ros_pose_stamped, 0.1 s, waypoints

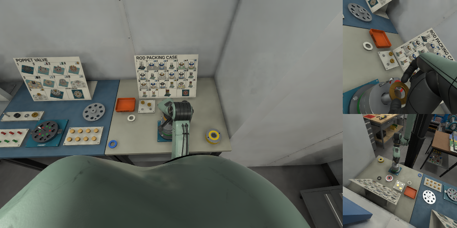R 420 288 185, 13 -5 -99, 40 92 1, 28, tips 24 24 130, 22 88 131, 8 54 76, -13 52 68. Base. Head 34 58. Camera 87 39 878, 44 30 -85, 56 -83 0
pose: {position: {x: 0.4199, y: 0.2879, z: 0.1849}, orientation: {x: 0.206, y: 0.976, z: -0.012, w: 0.069}}
gripper: {position: 0.0276}
thumb: {thumb_x: 0.0238, thumb_y: 0.0241, thumb_z: 0.1295}
index: {index_x: 0.0223, index_y: 0.0878, index_z: 0.1310}
middle: {middle_x: 0.0084, middle_y: 0.0538, middle_z: 0.0756}
ring: {ring_x: -0.0133, ring_y: 0.0518, ring_z: 0.0679}
base: {forward: 0.0000, left: 0.0000, turn_left: 0.000}
head: {pan: 0.598, tilt: 1.010}

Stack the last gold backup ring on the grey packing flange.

pose: {position: {x: 0.4184, y: 0.2883, z: 0.1793}, orientation: {x: 0.205, y: 0.976, z: -0.012, w: 0.067}}
gripper: {position: 0.0122}
thumb: {thumb_x: 0.0244, thumb_y: 0.0403, thumb_z: 0.1244}
index: {index_x: 0.0250, index_y: 0.0721, index_z: 0.1253}
middle: {middle_x: 0.0084, middle_y: 0.0538, middle_z: 0.0755}
ring: {ring_x: -0.0133, ring_y: 0.0513, ring_z: 0.0684}
base: {forward: 0.0000, left: 0.0000, turn_left: -0.001}
head: {pan: 0.596, tilt: 1.010}
